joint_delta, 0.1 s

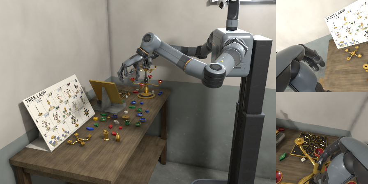R joints 8 59 8 77 68 -59 23, 575 -589 251, 15 40 -90, 88 -48 -7, 8, tips 17 30 123, 25 63 124, 6 45 63, -14 43 56. L joints 40 67 -28 114 48 -86 59, 620 294 426, 3 -1 -100, -96 -27 -2, 58, tips 17 -10 123, 27 -84 124, 6 -84 124, -13 -40 66. Torso joints 829. Base. Camera 476 1567 810, 8 -94 -34, -100 -7 -2

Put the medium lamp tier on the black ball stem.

R501474484472491532477492t510537482i497461478m500500500r500500500 L497502502501501501500501t500500500i500500500m500499500r500500500 B500500500
